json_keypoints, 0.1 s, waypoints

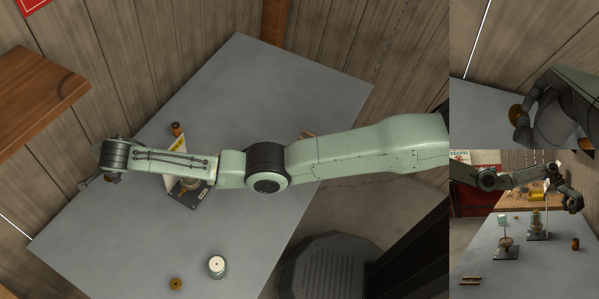R 879 74 78, 0 0 -100, 76 -65 0, 0, tips 22 41 128, 25 66 131, 8 54 76, -13 52 67. Camera 414 503 974, 16 -55 -82, -96 -27 0
{"arm": {"points": [878.9, 74.0, 198.5, 871.7, 80.6, 78.5, 887.0, 67.7, 78.5], "thumb": [22.2, 41.4, 128.4], "index": [25.2, 65.7, 130.8], "middle": [8.2, 53.5, 75.7], "ring": [-13.5, 52.2, 67.1]}}

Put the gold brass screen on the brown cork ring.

{"arm": {"points": [879.6, 74.3, 205.6, 872.1, 80.8, 85.6, 887.4, 67.8, 85.6], "thumb": [22.8, 45.8, 126.2], "index": [26.0, 60.4, 128.1], "middle": [8.2, 53.1, 76.5], "ring": [-13.5, 52.3, 67.1]}}
